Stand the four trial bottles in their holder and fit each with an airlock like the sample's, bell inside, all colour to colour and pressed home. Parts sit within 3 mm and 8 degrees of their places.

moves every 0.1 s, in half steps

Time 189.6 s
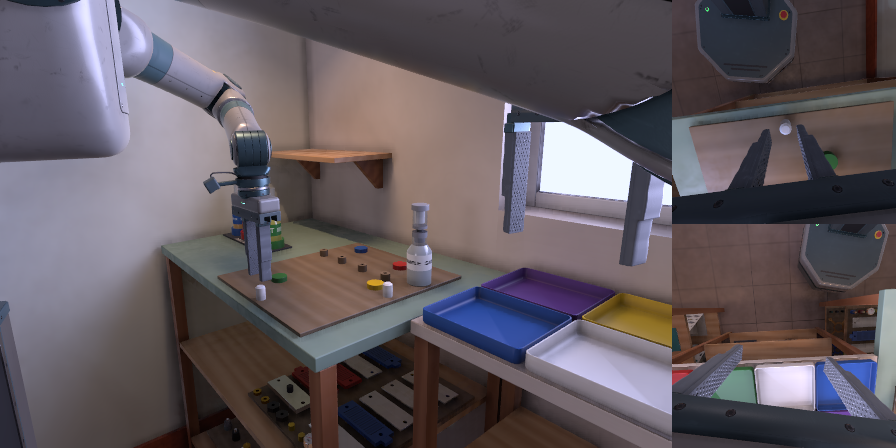C513 R559535361500600500457500590128e533495285 L455580466500600500439500579040e423482538

hold
hold
hold
L496514502
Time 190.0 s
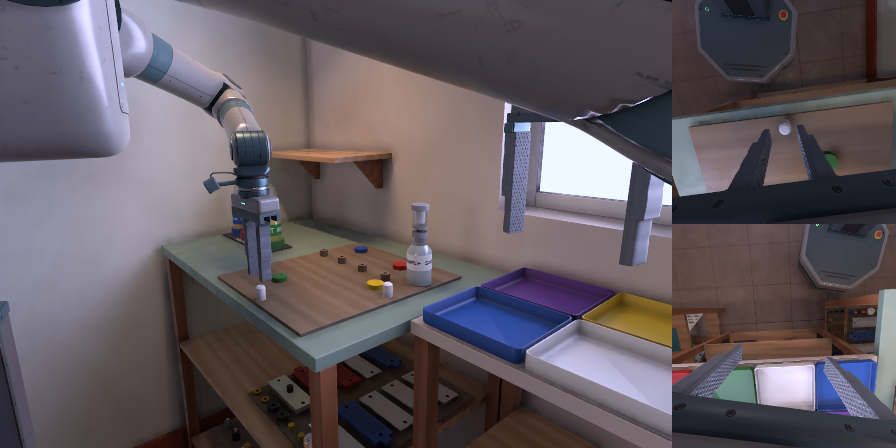C513 R559535361500600500457500590128e533495285 L455580466500600500439500579040e423482538

L495528503
L495538503
L496538502
L497528499
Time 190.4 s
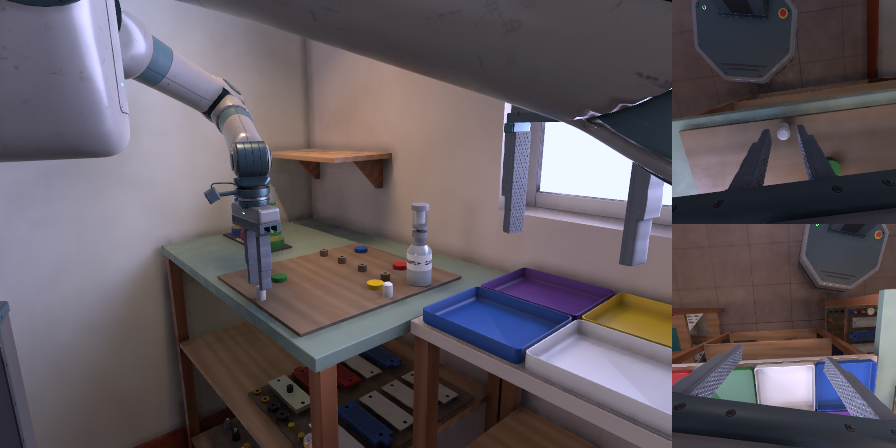C513 R559535361500600500457500590128e533495285 L455586467500600500439500579040e422485537

hold
hold
hold
hold
